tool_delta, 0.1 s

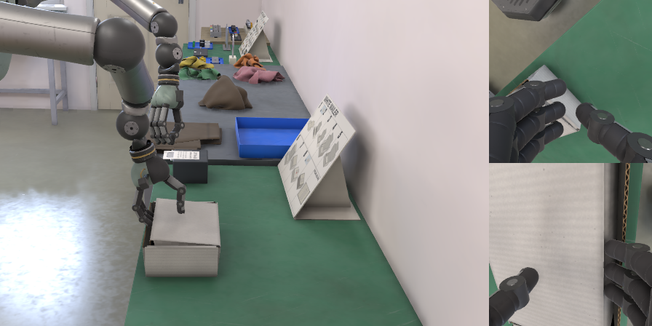R -169 649 1391, 31 95 1, -95 31 -6, 61, tips 0 -40 145, 23 39 147, 0 40 147, -23 39 146. L -193 551 1665, 2 94 -34, 66 24 71, 9, tips 0 14 145, 23 -13 147, 0 -12 146, -23 -13 147. Base. Camera 758, 1 35 94, 100 -4 0

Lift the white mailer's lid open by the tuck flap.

R500495497500500500499t500500500i500499500m500499500r500499500 L500500500500500500501t500500500i500500500m500501500r500500500
